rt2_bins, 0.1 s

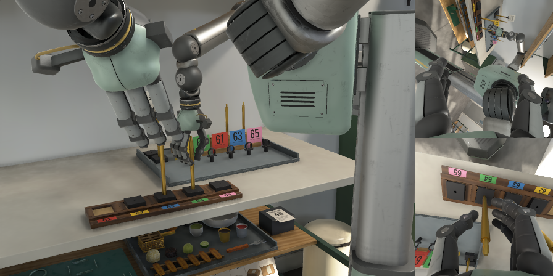R 393 -261 136, 0 0 -100, 54 84 0, 25, tips 0 -19 145, 23 22 147, 0 23 147, -23 22 147. L 205 367 450, 11 -87 -47, 24 -44 87, 126, tips 0 76 145, 23 -74 147, 0 -74 147, -23 -74 147. Base. Camera -36 872 527, 31 -91 -27, -95 -31 -3

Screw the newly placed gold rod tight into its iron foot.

0 128 128 128 128 128 169 204 128 128 128 128 128 128 128 128 128 128 128 128 128 128 128 128 128 128 0 128 128 128 128 128 128 128 128 128 128 128 128 128 128 128
